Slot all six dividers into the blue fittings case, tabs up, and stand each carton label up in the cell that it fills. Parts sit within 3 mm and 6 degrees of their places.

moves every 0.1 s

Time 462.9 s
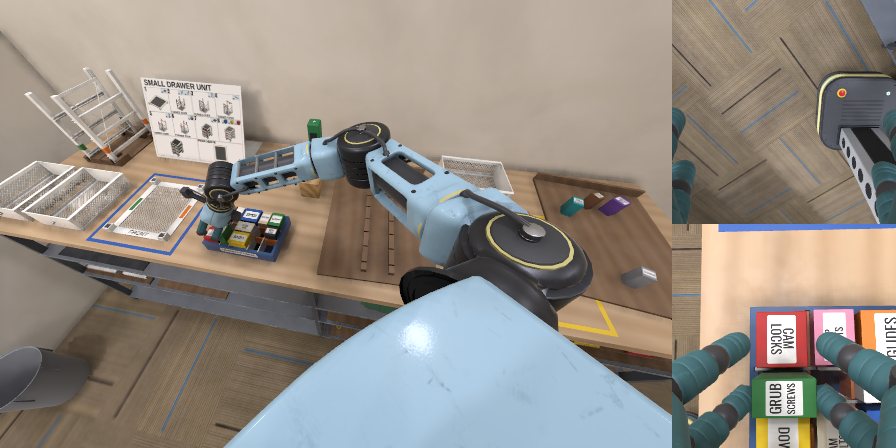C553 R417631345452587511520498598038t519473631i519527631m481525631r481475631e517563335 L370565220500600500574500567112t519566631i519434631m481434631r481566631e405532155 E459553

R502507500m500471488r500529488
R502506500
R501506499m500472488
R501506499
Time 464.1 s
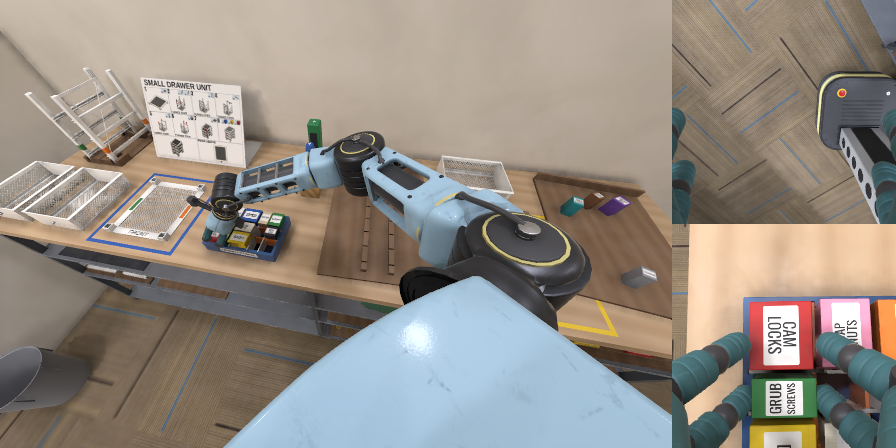C553 R417638345452587511520498598038t519473631i519527631m481525631r481474631e516566334 L370565220500600500574500567112t519566631i519434631m481434631r481566631e404532155 E459553

Rr500526490
Rr500526491
Rm500475491
hold
Rt500490500i500511500m500486495r500515495
Rm500488496r500513496
Rt500491500m500490496r500511496
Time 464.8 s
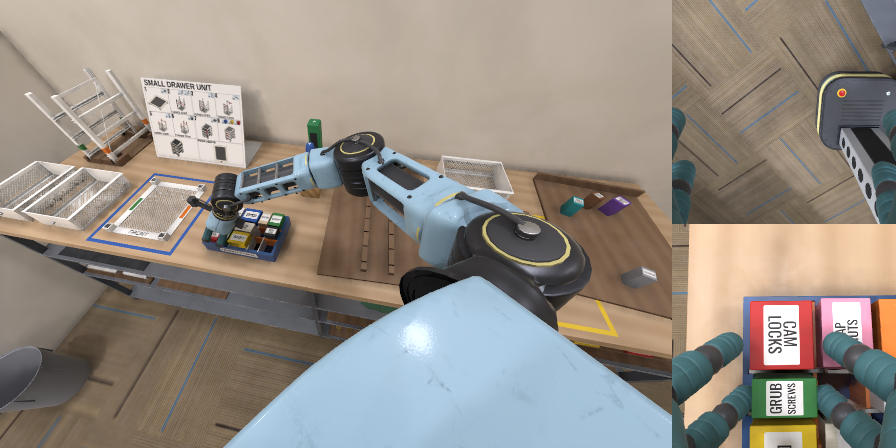C553 R417638345452587511520498598051t519466631i519533631m481526631r481474631e516566334 L370565220500600500574500567112t519566631i519434631m481434631r481566631e404532155 E459553

Rm500491497r500509497
Rm500493498r500506498
Rm500495498r500504498
Rm500497499r500502499
Rm500499499r500501499
Rm500501500r500499500
Rm500503500r500497500
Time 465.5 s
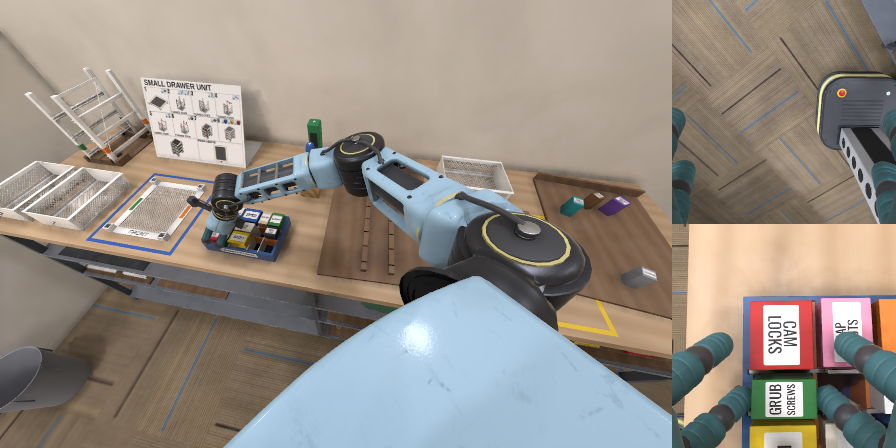C553 R417638345452587511520498598059t519463631i519537631m481527630r481473630e516566334 L371565220500600500574500567112t519566631i519434631m481434631r481566631e405532155 E459553

Rm500505501r500495501
Rm500506501r500493501
Rm500507501r500493501
Rm500506501r500494501
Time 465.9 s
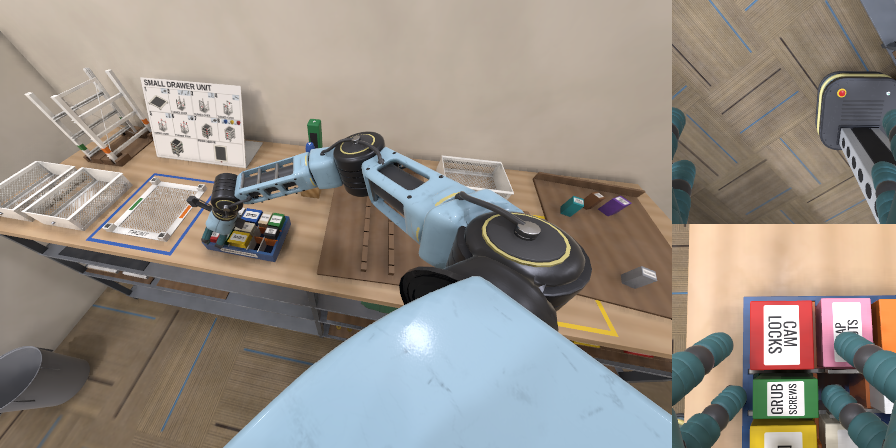C553 R417638345452587511520498598059t519463631i519537631m481533631r481466631e516566334 L370565220500600500574500567112t519566631i519434631m481434631r481566631e404532155 E459553

hold
hold
hold
R502499500m500501500
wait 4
R501498500
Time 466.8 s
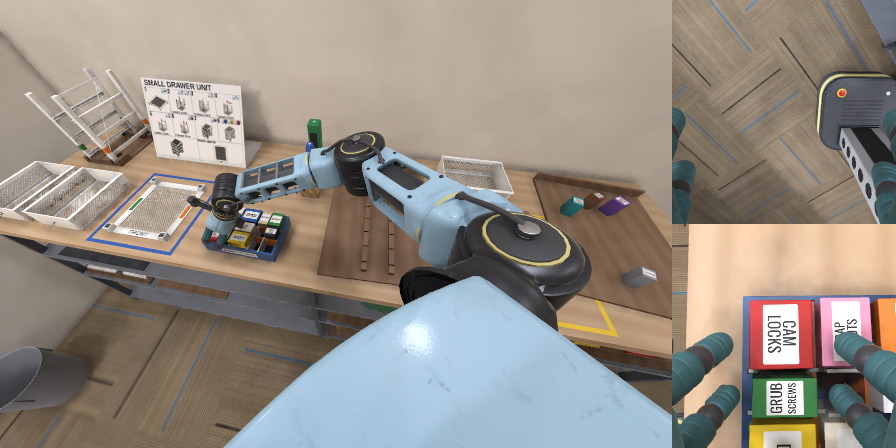C553 R417638345452587511520498598059t519463631i519537631m481537631r481463631e516566334 L370565220500600500574500567112t519566631i519434631m481434631r481566631e404532155 E459553

R501497500
R502491500
R503481500
R516473504500506499500
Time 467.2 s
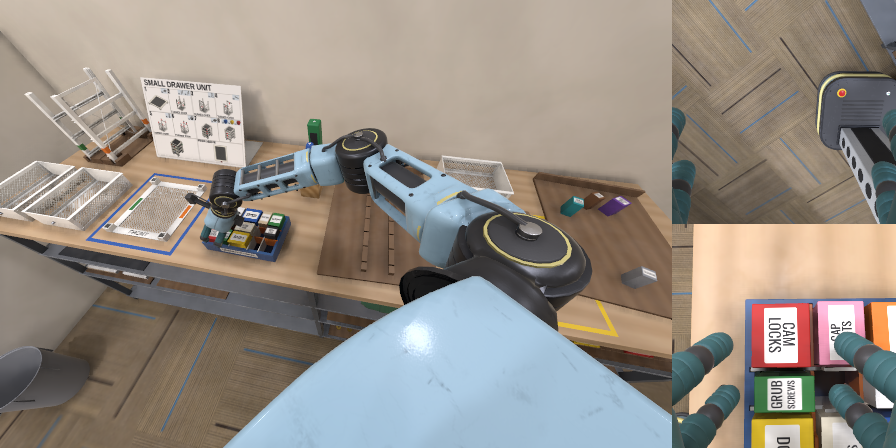C553 R417634345452587511520498598059t519462631i519537631m481537631r481463631e517565335 L371565220500600500574500567112t519566631i519434631m481434631r481566631e405532155 E459553

R538470512499516498500
R560476519498526497500
R574484525498532496500
R580492527497535496500e554487511
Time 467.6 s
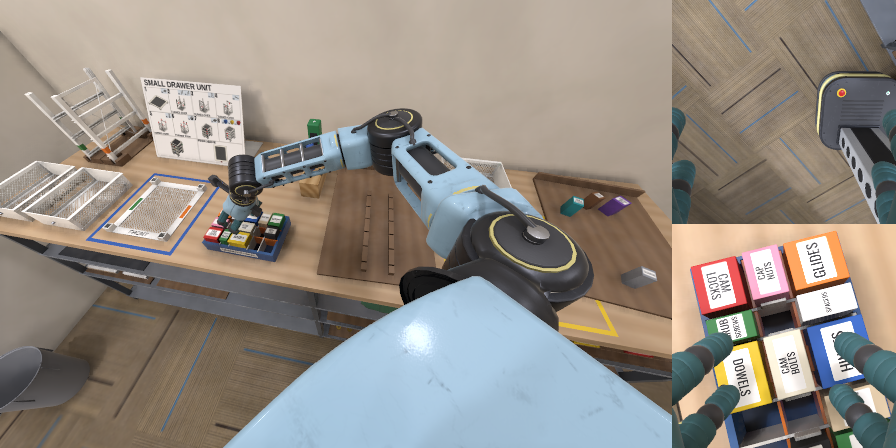C553 R437627352460589523547499588059t519462631i519538631m481537631r481463631e531559340 L371565220500600500574500567112t519566631i519434631m481434631r481566631e404532155 E459553

R581497528497536496500e553489507
R582499528497536496500
R582501528496537496500
R583500529496537496500
